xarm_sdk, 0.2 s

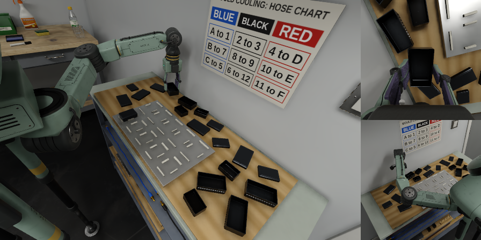R 761 166 941, 1 0 -100, -96 28 -1, 52. Base. Camera 280 -469 1392, 51 57 -65, 78 -62 7
arm.set_servo_cartesian([761.1, 165.9, 941.1, -179.6, 0.2, -106.1])
arm.set_gripper_position(367)
base.move(0.0, 0.0, 0.0)

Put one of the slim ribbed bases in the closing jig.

arm.set_servo_cartesian([729.4, 141.4, 946.1, -179.6, 0.2, -123.1])
arm.set_gripper_position(306)
base.move(-0.2, 0.2, 0.0)
